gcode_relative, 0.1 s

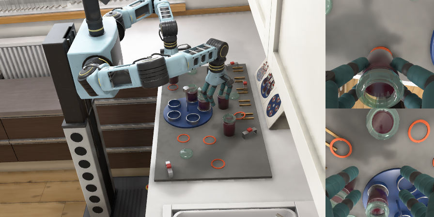R 520 -135 141, 0 1 -100, -81 -59 0, 53, tips 18 -35 131, 19 35 131, -19 35 131, -19 -35 131. L 332 151 99, -1 1 -100, 14 -99 -1, 29, tips 19 23 130, 19 -22 131, -19 -24 131, -19 25 131. Base. Camera 456 -1433 1064, -10 80 -59, 99 5 -9

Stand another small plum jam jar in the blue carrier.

T1 G91 G1 X8.6 Y-14.6 Z-4.3 A-0.1 B-0.3 C-1.6 S53.8
T2 G91 G1 X0.8 Y-20.6 Z1.3 A0.0 B0.0 C0.0 S14.4
